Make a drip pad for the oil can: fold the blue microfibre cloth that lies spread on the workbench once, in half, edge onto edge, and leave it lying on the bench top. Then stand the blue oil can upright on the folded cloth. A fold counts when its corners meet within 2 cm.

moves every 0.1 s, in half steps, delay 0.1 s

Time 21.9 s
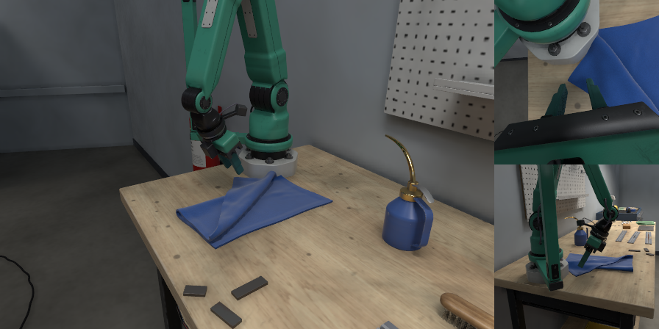C523 R493592466535587536566505425037

R503508514
hold
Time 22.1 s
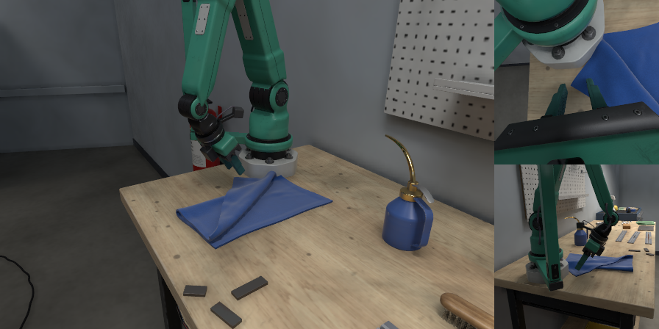C523 R493593468539584538565503424037

hold
hold
R503518490498492502500
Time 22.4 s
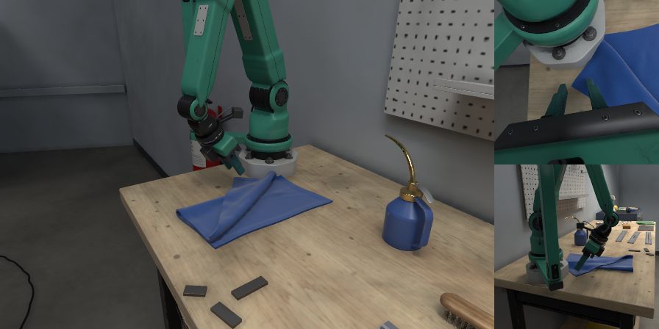C523 R494593468540583538565503424037

R506536483496486504500
R506544483496486504500
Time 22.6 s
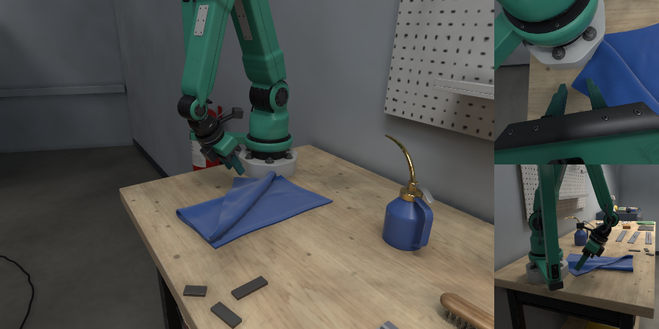C523 R494594468539584538566503425037

R503538490496492502490
R503524494498496502500
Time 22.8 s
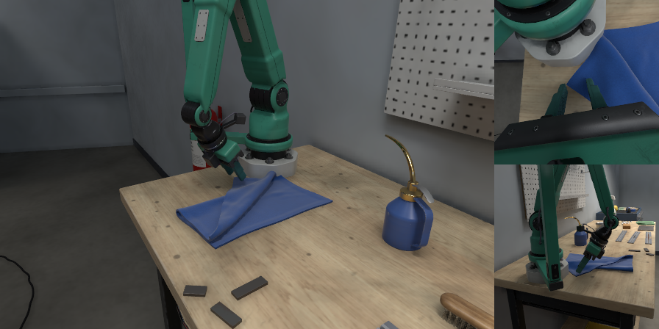C523 R494598466536585539569503428037

R505512493500498504479
R509506491503498506500
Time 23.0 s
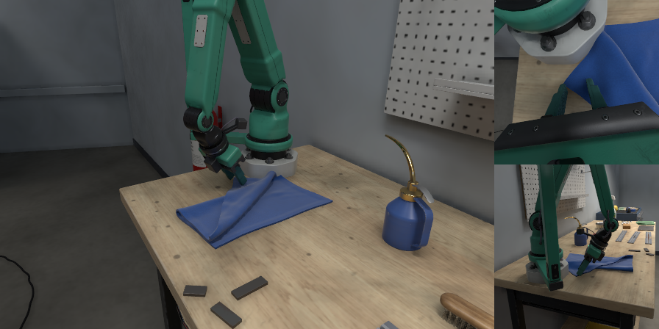C523 R495600466536585539571503429036

R513506489503498508492
R513506489503498508500
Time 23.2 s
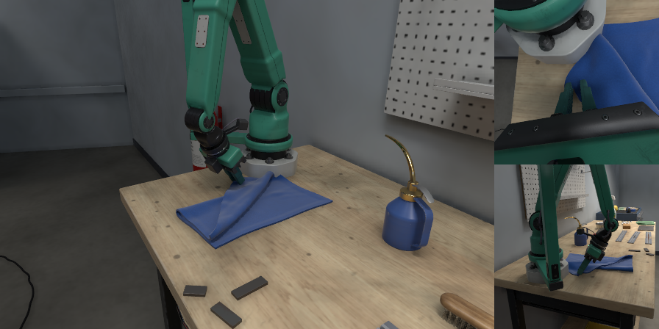C523 R495600465534585540571504430016

R513504489503498508495
hold
